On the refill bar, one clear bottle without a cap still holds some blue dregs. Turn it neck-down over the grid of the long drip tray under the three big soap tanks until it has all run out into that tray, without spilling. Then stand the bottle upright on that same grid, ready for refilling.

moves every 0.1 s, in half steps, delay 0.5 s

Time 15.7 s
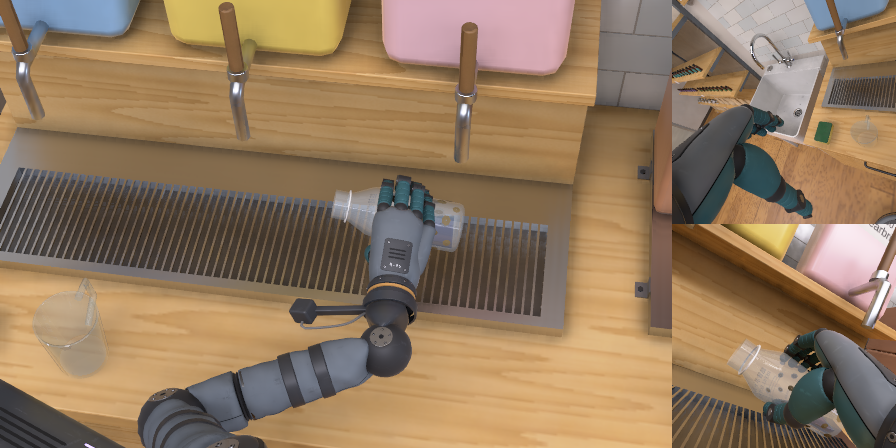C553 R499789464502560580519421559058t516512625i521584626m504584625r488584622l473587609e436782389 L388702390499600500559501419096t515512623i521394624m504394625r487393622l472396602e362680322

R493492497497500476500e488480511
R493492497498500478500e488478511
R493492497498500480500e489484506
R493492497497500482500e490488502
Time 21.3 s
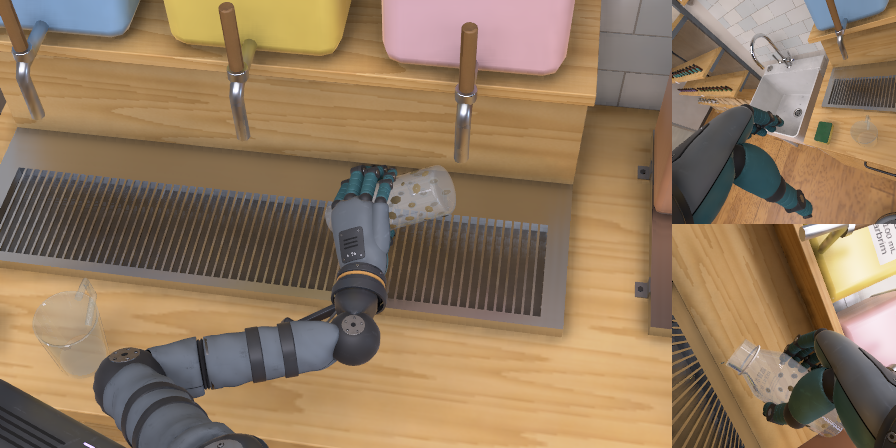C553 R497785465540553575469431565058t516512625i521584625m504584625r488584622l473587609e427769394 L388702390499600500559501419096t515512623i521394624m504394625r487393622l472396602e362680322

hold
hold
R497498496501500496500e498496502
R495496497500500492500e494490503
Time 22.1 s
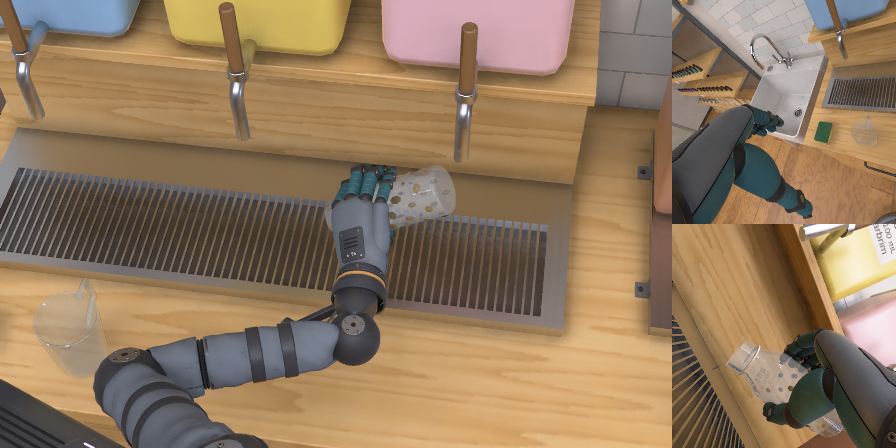C553 R497785465540553575469431565058t516512625i521584625m504584625r488584622l473587609e427769394 L388702390499600500559501419096t515512623i521394624m504394625r487393622l472396602e362680322

R489490498497500476500e488478502
R489492498497500474500e486478501
R490492500497500472500e488480500
R490492500497500474500e488480500
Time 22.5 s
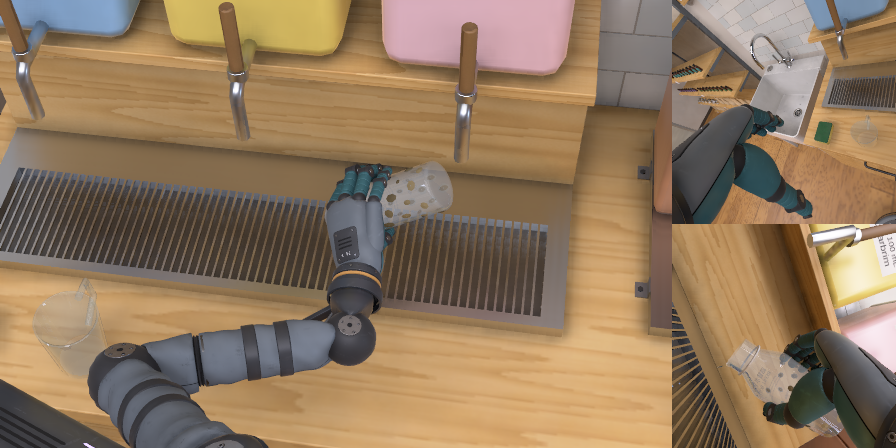C553 R497784465545549575462434565058t516512625i521584625m504584625r488584622l473587609e425766394 L388702390499600500559501419096t515512623i521394624m504394625r487393622l472396602e362680322

R489492498497500474500e490480500
R491494498497500472500e492482500
R491496498497500474500e492484500
R491496498497498474500e492484500
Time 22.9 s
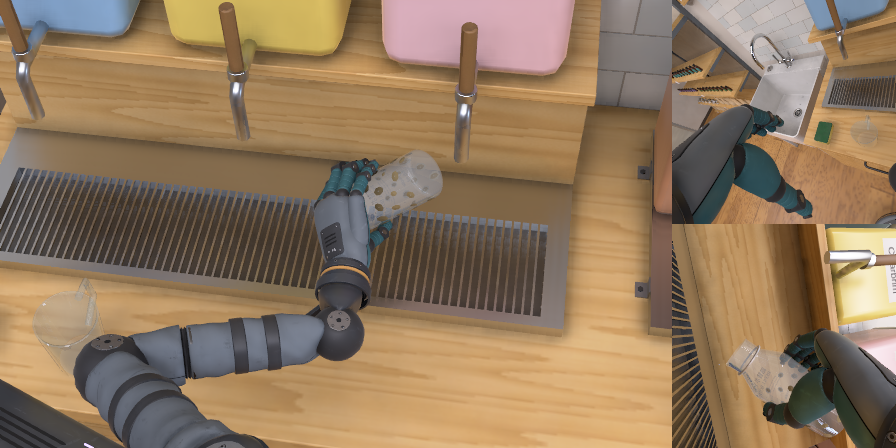C553 R495782465553542574451444567058t516512625i521584625m504584625r488584622l473587609e423762394 L388702390499600500559501419096t515512623i521394624m504394625r487393622l472396602e362680322

R491496498497498474500e491488498
R493498497498500478500e491510487
R496498499498500478500e491534475
R495498497498500478500e492544469
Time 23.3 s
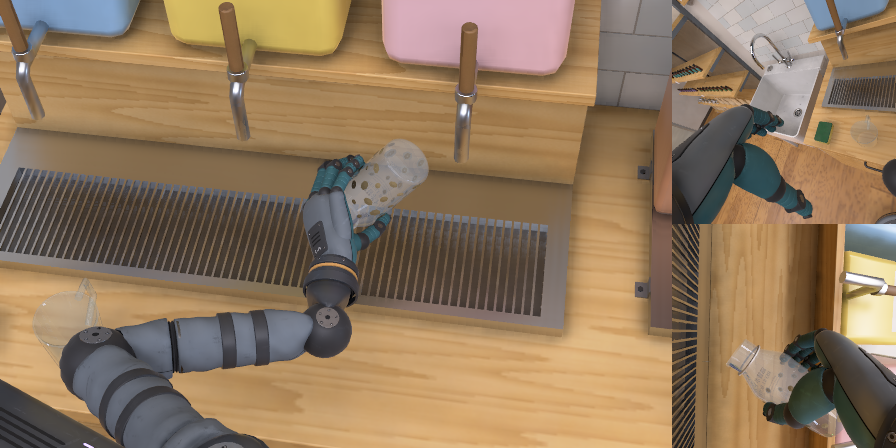C553 R494780465561532573441457568058t516512625i521584625m504584625r488584622l473587609e420758394 L388702390499600500559501419096t515512623i521394624m504394625r487393622l472396602e362680322

R495498497499500482500e494540471
R496498499499500486500e497534476
R496496499500500488500
R495498497500500490500e499518486
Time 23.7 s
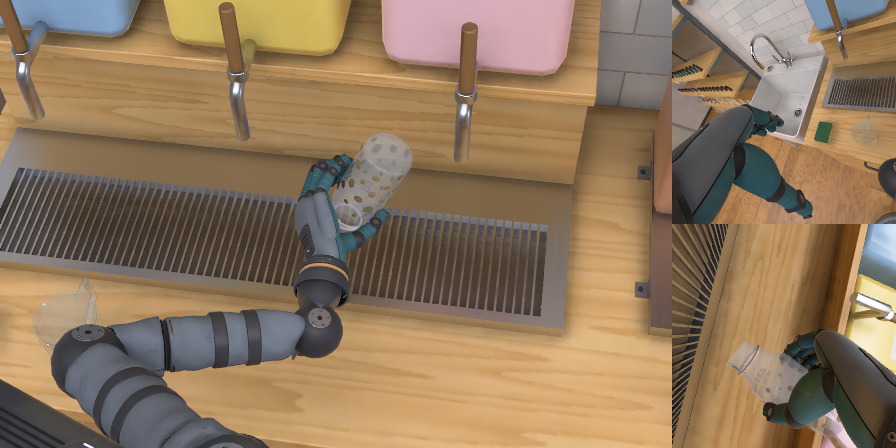C553 R492779466566521572434471569058t516512625i521584625m504584625r488584622l473587609e418757393 L388702390499600500559501419096t515512623i521394624m504394625r487393622l472396602e362680322

hold
hold
hold
hold
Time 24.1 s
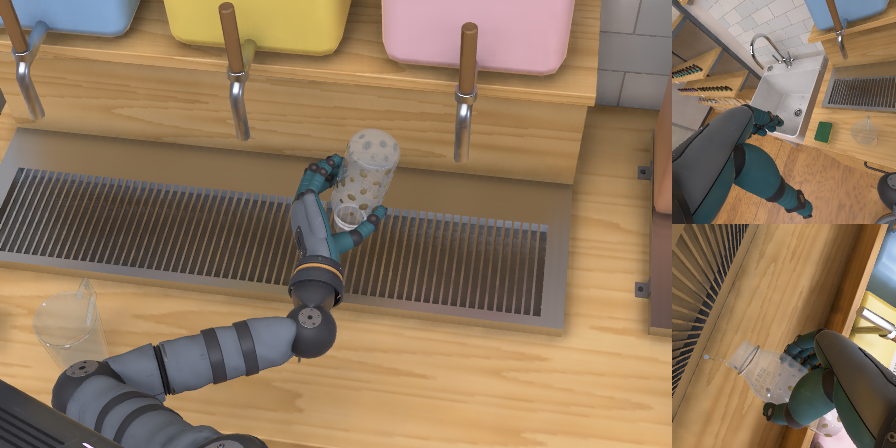C553 R491778466568513572430482569058t516512625i521584625m504584625r488584622l473587609e418765387 L388702390499600500559501419096t515512623i521394624m504394625r487393622l472396602e362680322

hold
hold
hold
hold
